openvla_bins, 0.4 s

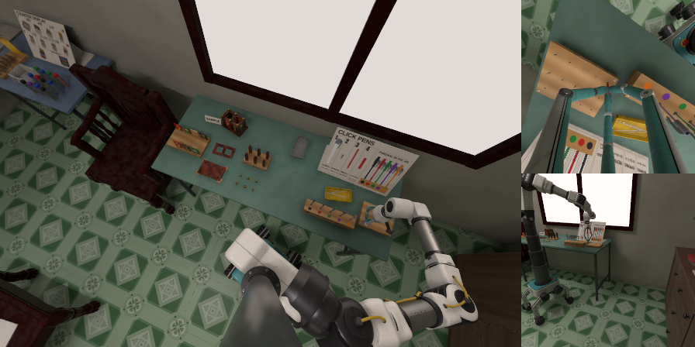R 562 245 1185, 0 36 93, -93 -35 14, 1, tips 0 -6 199, 5 3 199, -8 4 199. Base. Head 39 69. Camera 2039, -1 -36 -93

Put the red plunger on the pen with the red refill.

124 107 76 128 128 128 0 128 128 128 128 128 128 128 128 128 128 128 128 128 128
